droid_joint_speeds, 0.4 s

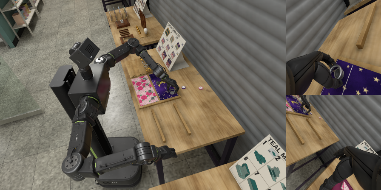R joints 114 88 -104 100 107 -65 -25, 470 -421 197, 0 0 -100, 82 57 0, 81, tips 13 -10 103, 18 89 104, 3 89 105, -11 90 102, -24 88 86. L joints 92 55 -115 106 49 -41 61, 553 216 26, 2 0 -100, -97 23 -2, 42, tips 13 -11 105, 20 -65 105, 5 -66 105, -8 -35 53, -18 -33 47. Torso joints 696. Base. Camera 498 -860 1065, -12 71 -70, 99 4 -13

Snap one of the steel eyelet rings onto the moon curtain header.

[0.00, 0.00, 0.00, 0.00, 0.00, 0.00, 0.00, 0.00, 0.000, 0.000, 0.000, 0.000, 0.000, 0.000, 0.000, 0.000, 0.000, 0.000, 0.000, 0.000, 0.000, 0.000, 0.000, -0.02, -0.01, 0.00, -0.01, -0.01, 0.00, 0.01, 0.67, 0.000, 0.000, 0.000, 0.000, 0.000, 0.000, 0.000, 0.000, 0.000, 0.000, 0.000, 0.000, 0.000, 0.000, 0.000, 0.000, 0.000, 0.000, 0.000]
